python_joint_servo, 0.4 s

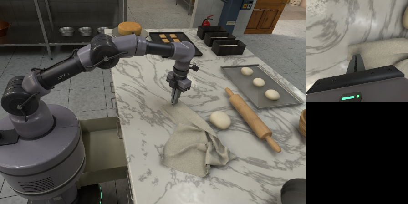R joints 88 56 44 -29 95 -53, 52 -624 908, 0 0 -100, -90 -44 0, 4. Torso joints 28. Camera -628 -283 1533, 72 -24 -65, -25 -97 9
arm.servo_j([1.535, 0.980, 0.771, -0.502, 1.663, -0.922])
arm.gripper.move(0.004)
torso.move(0.028)

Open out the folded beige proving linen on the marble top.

arm.servo_j([1.535, 0.979, 0.653, -0.574, 1.822, -0.992])
arm.gripper.move(0.000)
